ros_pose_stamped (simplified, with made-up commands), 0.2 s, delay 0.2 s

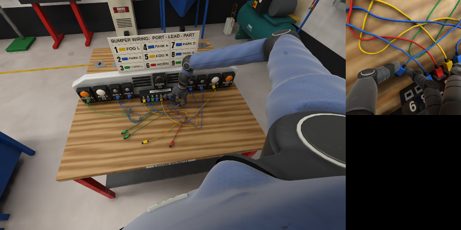R 761 -453 887, 11 15 -98, 80 57 17, 65, tips 0 -19 176, 15 124 158, -15 13 178. Base. Head -30 53. Camera 122 -47 1752, 52 -30 -80, -51 -86 0
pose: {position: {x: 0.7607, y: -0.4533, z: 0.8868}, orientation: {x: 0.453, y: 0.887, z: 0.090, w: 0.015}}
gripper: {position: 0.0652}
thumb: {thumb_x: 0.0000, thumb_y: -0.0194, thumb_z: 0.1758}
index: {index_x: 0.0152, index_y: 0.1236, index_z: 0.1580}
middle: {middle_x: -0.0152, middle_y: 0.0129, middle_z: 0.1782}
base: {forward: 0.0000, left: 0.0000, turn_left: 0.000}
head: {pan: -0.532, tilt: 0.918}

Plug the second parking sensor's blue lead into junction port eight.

pose: {position: {x: 0.7605, y: -0.4533, z: 0.8870}, orientation: {x: 0.453, y: 0.887, z: 0.090, w: 0.015}}
gripper: {position: 0.0746}
thumb: {thumb_x: 0.0000, thumb_y: -0.0262, thumb_z: 0.1769}
index: {index_x: 0.0152, index_y: 0.1280, index_z: 0.1534}
middle: {middle_x: -0.0152, middle_y: 0.0212, middle_z: 0.1773}
